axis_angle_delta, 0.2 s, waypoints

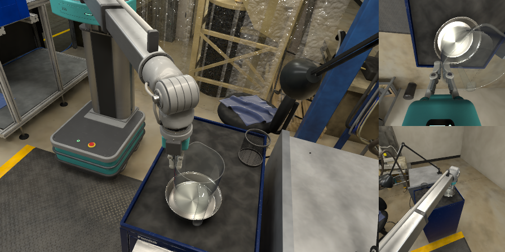R 840 768 143, -1 8 -100, -16 98 8, 2. Camera 1250 860 609, -76 -14 -63, -27 95 12

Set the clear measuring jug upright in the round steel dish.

position: 0.0 0.0 -0.3; rotation: 0.95 -0.30 -0.03 0.1; gripper: 0.0
